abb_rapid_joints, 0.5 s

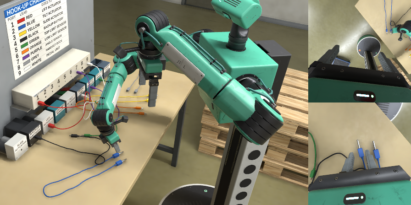R joints 69 19 -93 83 85 -92 -134, 527 -57 858, -32 -11 -94, -34 94 0, 32. L joints 131 52 -94 95 119 -115 49, 505 320 1403, 0 0 -100, 0 -100 0, 110. Torso joints 718. Base. Camera 753 1182 1968, -25 -79 -56, -96 25 8
T_ROB_R: MoveAbsJ [68.9,18.6,-93.0,83.1,85.0,-91.7,-133.9], vmax, fine, tool0;
T_ROB_R: g_MoveTo 31.6;
T_ROB_L: MoveAbsJ [130.7,52.4,-93.7,95.2,119.0,-115.3,48.7], vmax, fine, tool0;
T_ROB_L: g_MoveTo 110.0;
Set_torso [718.1];
Set_base [0.0,0.0,0.0];

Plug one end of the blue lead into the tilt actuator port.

T_ROB_R: MoveAbsJ [67.1,16.1,-94.8,78.9,82.6,-90.4,-140.5], vmax, fine, tool0;
